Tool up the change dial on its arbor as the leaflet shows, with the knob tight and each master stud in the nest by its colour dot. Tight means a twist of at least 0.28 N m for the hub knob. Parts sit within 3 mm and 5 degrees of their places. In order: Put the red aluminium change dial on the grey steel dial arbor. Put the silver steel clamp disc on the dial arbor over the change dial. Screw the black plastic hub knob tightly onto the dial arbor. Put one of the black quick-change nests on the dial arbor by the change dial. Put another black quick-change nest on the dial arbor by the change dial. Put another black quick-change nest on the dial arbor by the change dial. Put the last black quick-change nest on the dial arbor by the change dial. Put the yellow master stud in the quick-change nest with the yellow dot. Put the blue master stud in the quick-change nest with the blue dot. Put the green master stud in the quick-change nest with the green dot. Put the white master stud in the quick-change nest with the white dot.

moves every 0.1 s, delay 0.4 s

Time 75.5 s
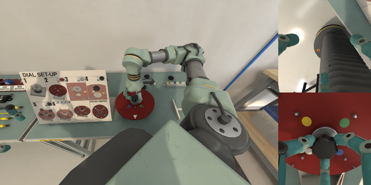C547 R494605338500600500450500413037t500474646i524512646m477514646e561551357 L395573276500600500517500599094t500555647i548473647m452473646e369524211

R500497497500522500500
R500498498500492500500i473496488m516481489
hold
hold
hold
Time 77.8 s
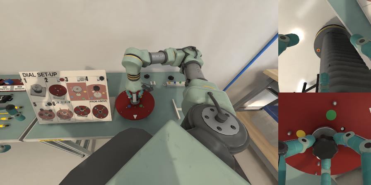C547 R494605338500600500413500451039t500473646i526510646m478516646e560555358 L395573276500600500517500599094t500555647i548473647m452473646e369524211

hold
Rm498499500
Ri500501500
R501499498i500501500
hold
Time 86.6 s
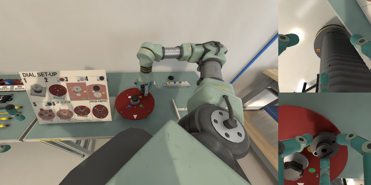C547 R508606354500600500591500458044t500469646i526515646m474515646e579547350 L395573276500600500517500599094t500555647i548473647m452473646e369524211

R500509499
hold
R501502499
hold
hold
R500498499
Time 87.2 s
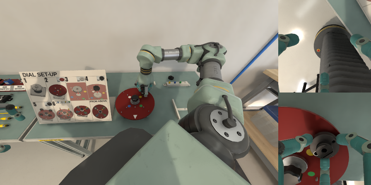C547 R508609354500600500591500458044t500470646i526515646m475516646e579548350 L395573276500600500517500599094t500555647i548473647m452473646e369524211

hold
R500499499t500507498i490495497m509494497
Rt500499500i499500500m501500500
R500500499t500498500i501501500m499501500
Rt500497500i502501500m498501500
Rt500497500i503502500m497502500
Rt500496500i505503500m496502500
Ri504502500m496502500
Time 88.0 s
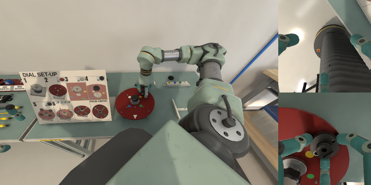C547 R509610354500600500591500458046t500469646i527515647m474516646e579549350 L395573276500600500517500599094t500555647i548473647m452473646e369524211

Rm497501500
R500497499t500496500i503502500m496502500
R500492498t500491500i507504500m492504500
R500485499
R501475500500504500500i505503500
R501468504500509499500
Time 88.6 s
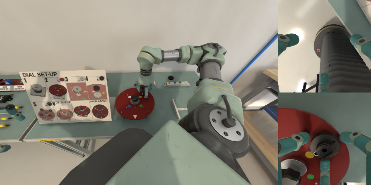C547 R509610354500600500591500458058t500463646i532518647m469519646e579549350 L395573276500600500517500599094t500555647i548473647m452473646e369524211

R503469511500515500500
R505474520500520500500
R508483534500527500500
R511490547500534500500
R513493556500538500500
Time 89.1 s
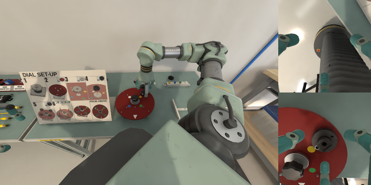C547 R509604355500600500589500455074t500455646i539522647m461523646e579547350 L395573276500600500517500599094t500555647i548473647m452473646e369524211

R514495557500538500500
R512495549500530499500
R509496537501520499500
R505497521501510499500
hold
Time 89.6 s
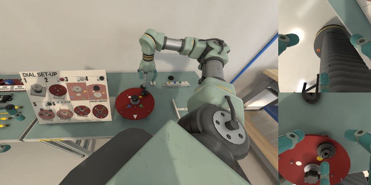C547 R511597367500600500569500428075t500455646i539522647m461523646e580545350 L395573276500600500517500599094t500555647i548473647m452473646e369524212

hold
hold
hold
B502503505
B507510519
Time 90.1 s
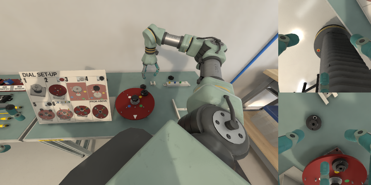C547 R516596384500600499540499408075t500455646i539522647m461523646e577545351 L395573276500600500517500599094t500555647i548473647m452473646e369524211

B512519538
B516527551
B518529554
B516525545
B510515529
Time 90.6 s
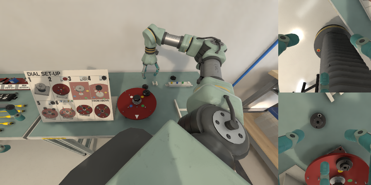C547 R515596384500600500540500408075t500455646i539522647m461523646e578545350 L394572276499600500517500599094t500555647i548473647m452473646e367524213

B506506516
B511503520
B521506536
B530511550
B532513554
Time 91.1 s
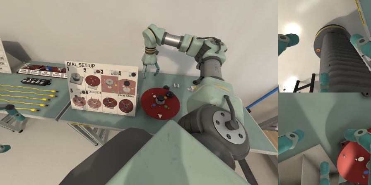C547 R517595384502600500540499408075t500455646i539522647m461523646e581545351 L396574276501600500517500599094t500555647i548473647m452473646e372524212

B529511546
B519507530
hold
hold
hold
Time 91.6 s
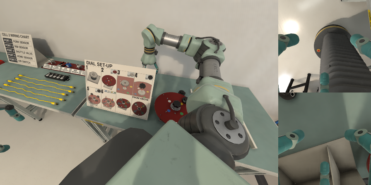C547 R515596384501600499540499409075t500455646i539522647m461523646e581544348 L394574276500600499517500599094t500555647i548473647m452473646e370524212

hold
hold
hold
hold
hold
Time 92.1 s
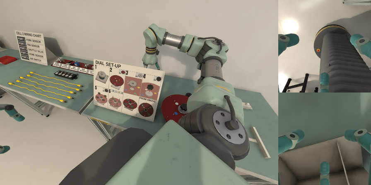C547 R516595384500600500540500408075t500454646i539522647m461523646e576545351 L395572276499600500517500599094t500555647i548473647m452473646e367524212

hold
hold
hold
hold
hold
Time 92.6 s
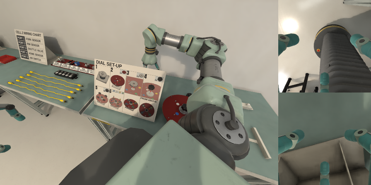C547 R516596384500600500540500408075t500454646i539522647m461523646e578545351 L395573276500600500517500599094t500555647i548473647m452473646e369524211

R502500506500501500500
R505503514500504500500
R508509528500509500500
R509515539500515500500
R511520549501521500500
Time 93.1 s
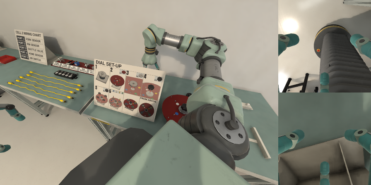C547 R516596384500600500540500408075t500454646i539522647m461523646e577545351 L395573276500600500517500599094t500555647i548473647m452473646e369524211

R512523554501524500500
R512524550501523500500
R510525541501521500500
R507529528501519500500
R505533518501517500500
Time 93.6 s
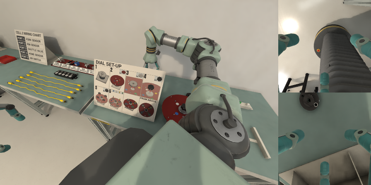C547 R519602399500600499523499403075t500454646i539522647m461523646e574546353 L395573276500600500517500599094t500555647i548473647m452473646e369524211

R503532509501513500500
R501527504501508500500
R500517501501504500500
hold
hold
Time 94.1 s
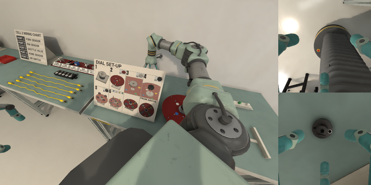C547 R523614413500600499494499400075t500454646i539522647m461523646e565551356 L395573276500600500517500599094t500555647i548473647m452473646e369524211

hold
hold
R501506498t500505500i495498500m504497500
R501515498
R501522498i496498500
R500523498t500504500i496497500m504498500
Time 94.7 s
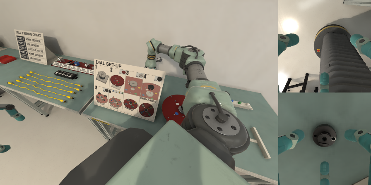C547 R523620414500600500489500401075t500454646i539522647m461523646e564555357 L395573276500600500517500599094t500555647i548473647m452473646e369524211

R500516498t500504500i496497500m504498500
Rt500504500i495497500m504498500
Rt500504500i495497500m504498500
Rt500504500i495497500m504498500
Rt500504500i495497500m504498500
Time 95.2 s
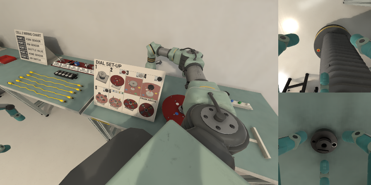C547 R523627414500600500489500401065t500460646i535520647m465520646e563558357 L395573276500600500517500599094t500555647i548473647m452473646e369524211

Rt500504500i495497500m504498500
Rt500504500i495497500m504498500
Rt500499500i499500499m504498500
Rt500501500i498499499m500499500
Rt500506498i491495496m507496497
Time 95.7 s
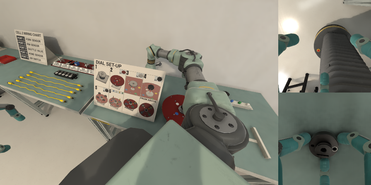C547 R523629414500600500489500401051t500466646i528516647m471517646e563559357 L395573276500600500517500599094t500555647i548473647m452473646e369524211

Rt500513496i484490493m514492494
Rt500517495i479487491m519489492
R500495499t500516495i480488491
R500490499
R499480497500497500500
R497469494500491500500
R493458488500482500500
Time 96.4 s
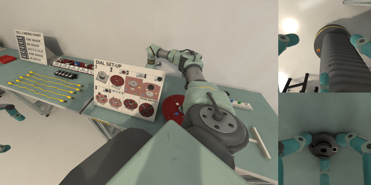C547 R523629414500600500489500401044t500468646i525515646m474515646e563559356 L395573276500600500517500599094t500555647i548473647m452473646e369524211

R487451482500473500500
R481446474500465500500
R476443466500459500500
R474443463500457500500
R476447465500459500500
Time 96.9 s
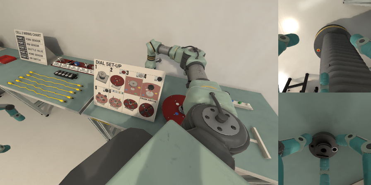C547 R522621413500600500498500400044t500468646i525515646m474515646e564555356 L395573276500600500517500599094t500555647i548473647m452473646e369524211

R479455470500468500500
R484465477500479500500
R489476485500489500500
R494486492499495500500i482488492
hold
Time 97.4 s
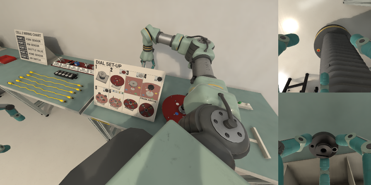C547 R513599401500600501551501414044t500468646i525515646m474515646e567545355 L395573276500600500517500599094t500555647i548473647m452473646e369524211

hold
R500498498
hold
B499500499
B492498489
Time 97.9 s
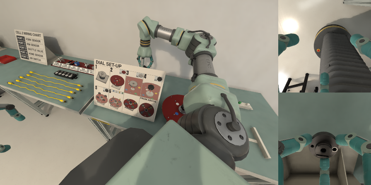C547 R509590395500600500567500425044t500468646i525514646m474515646e566540355 L395573276500600500517500599094t500555647i548473647m452473646e369524211

B481495472
B472493458
B471492457
B479494468
B489496483
B493493485
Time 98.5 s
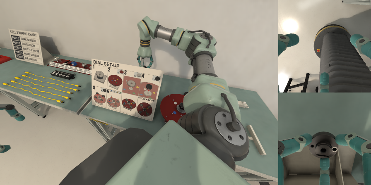C547 R509591395501600500567499425044t500468646i525514646m474515646e569540354 L396574276501600500517500599094t500555647i548473647m452473646e371524210

B488486472
B480478454
B472471440
B467466432
B465465429
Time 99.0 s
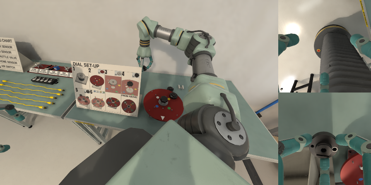C547 R507590396500600500567500425044t500468646i525514646m474515646e564540356 L394573277500600500517500599094t500555647i548473647m452473646e368524212

B467467433
B471471441
B478478453
B486486469
B494492484
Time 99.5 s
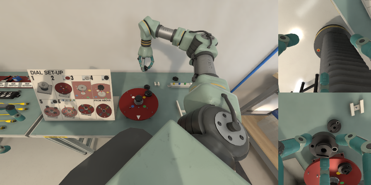C547 R509590395499600500566500425044t500468646i525514646m474515646e566540354 L395572275499600500517500599094t500555647i548473647m452473646e367523210

B497490485
B497480472
B495472459
B494471459
R509500502500500501500 B495479471
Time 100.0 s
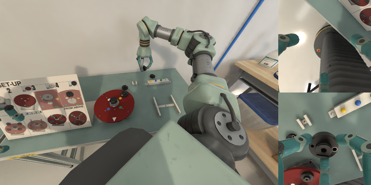C547 R507590395500600500566500425044t500468646i525514646m474515646e564540355 L394573276500600500517500599094t500555647i548473647m452473646e367524211

hold
hold
R488493492
hold
hold
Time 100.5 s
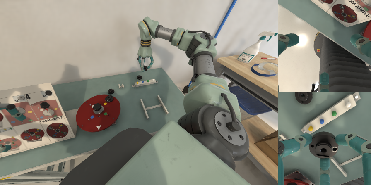C547 R509591395499600499566500425044t500468646i525514646m474515646e565540353 L395572276499600499517501599094t500555647i548473647m452473646e367523209

hold
hold
Rt500516494i482488492m517488492
hold
hold
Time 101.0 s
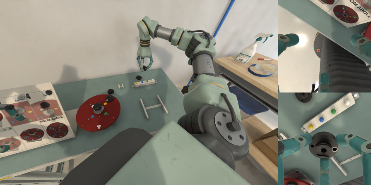C547 R509590396501600500567500425044t500468646i525514646m474515646e568540356 L395573276500600500517500599094t500555647i548473647m452473646e370524212

hold
hold
hold
R493496493
R484494486
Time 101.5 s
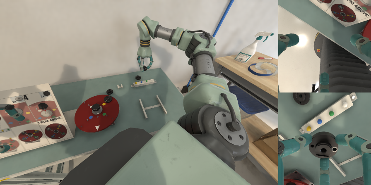C547 R508590395500600500567500425044t500468646i525514646m474515646e566540355 L395573276500600500517500599094t500555647i548473647m452473646e369524211

R469494476
R457496467
R445499458
R438500452
R434502449
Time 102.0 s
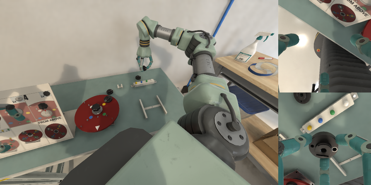C547 R508590395500600500566500425044t500468646i525514646m474515646e565540355 L395573276500600500517500599094t500555647i548473647m452473646e368524211

R432502448 L500499498
R431502447
R431502447
R431502447
R432502448
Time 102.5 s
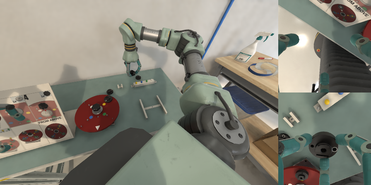C547 R485590378500600500567500425044t500468646i525514646m474515646e552540358 L395573276500600500517500599094t500555647i548473647m452473646e369524211

R432502448
R433503448
R434505449
R438510452i483487493
R449518460
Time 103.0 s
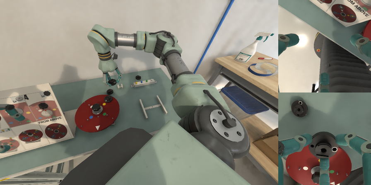C547 R456592357500600500567500425044t500468646i525514646m474515646e526541359 L395573276500600500517500599094t500555647i548473647m452473646e369524211

R462524470
R477528481
R488526490
R496518496
hold
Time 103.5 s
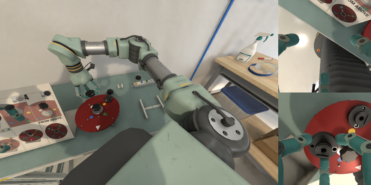C547 R429596338501600500567500425044t500468646i525514647m474515646e498543351 L395573276500600500517500599094t500555647i548473647m452473646e369524211

hold
hold
hold
hold
hold
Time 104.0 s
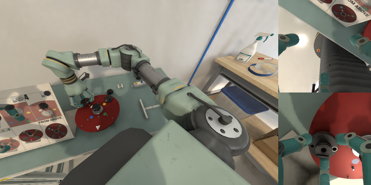C547 R423605333500600500566500425044t500468646i525514647m474515646e491549348 L395573276500600500517500599094t500555647i548473647m452473646e369524211

R503498500
hold
hold
R502498500
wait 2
R501502500
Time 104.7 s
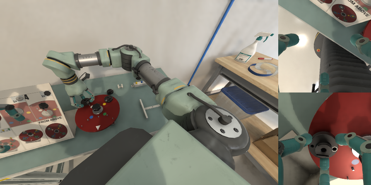C547 R423606333500600500567500425044t500468646i525514647m474515646e492549348 L395573276500600500517500599094t500555647i548473647m452473646e369524211

R501507500500501501500e499511500
R501510500
R502509499
R502505499500500500500
hold
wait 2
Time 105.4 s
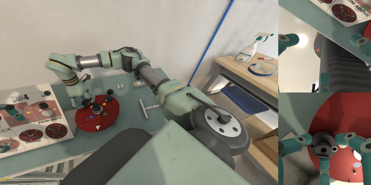C547 R423608333500600500566500425044t500468646i525514647m474515646e492552349 L395573276500600500517500599094t500555647i548473647m452473646e369524211

R501500500t500513496i486491494m513492495
Rt500504499i495497499m505497499
Rt500499500i501500500m499500500
Rt500498500i502501500m498501500
Rt500497500i503501500m497501500
Rt500496500i504502500m497502500
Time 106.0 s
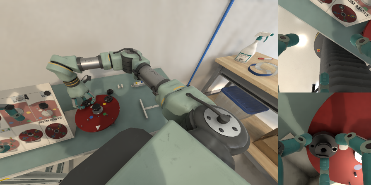C547 R423610333500600500566500425045t500468646i525514647m474515646e492553349 L395573276500600500517500599094t500555647i548473647m452473646e369524211

Rt500496500i506504500m496502500
Rt500499500i505503499m497502500
R502498499t500498500i504503499m497503500
R502493499t500493500i508505499m492505500
R502487500t500492500i507504500
R505478504t500494500
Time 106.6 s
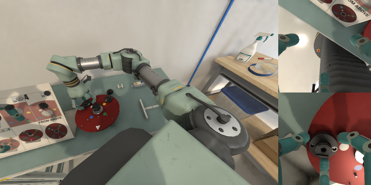C547 R423610333500600500566500425055t500463647i530517647m470517646e492553349 L395573276500600500517500599094t500555647i548473647m452473646e369524211

R510473509500501500500
R520476521500502500500
R531482533500504500500
R542492547500507500500
R550498555500510500500
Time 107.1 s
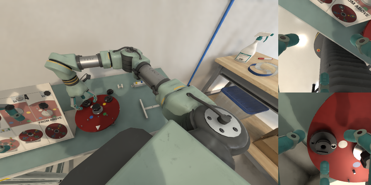C547 R423607333500600500566500425073t500455647i538522646m462522646e492551349 L395573276500600500517500599094t500555647i548473647m452473646e369524211

R554504560500511500500
R555506561500511500500
R555506561500511500500
R555506561500511500500e548507509
R556506562500512500500e542506507
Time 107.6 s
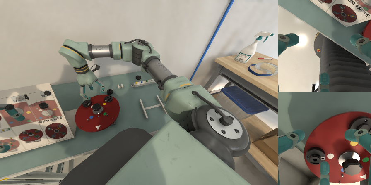C547 R436600347500600500561500420074t500455647i539522647m461522646e506546355 L395573276500600500517500599094t500555647i548473647m452473646e369524211

R556507561500512500500e538507505
R555506561500512500500
R555507561500511500500
R555508561501511499500
R555508561501511499500
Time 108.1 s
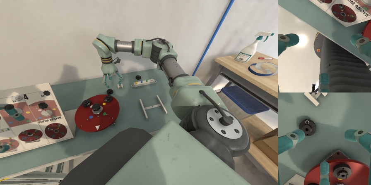C547 R458603373499600500547500412074t500455647i539522647m461522646e528548360 L395572276500600500517500599094t500555647i548473647m452473646e369523211

R553509559501511500500
R550513556501511500500
R543520546501509500500
R533526536501506499500
R521528522501504500500
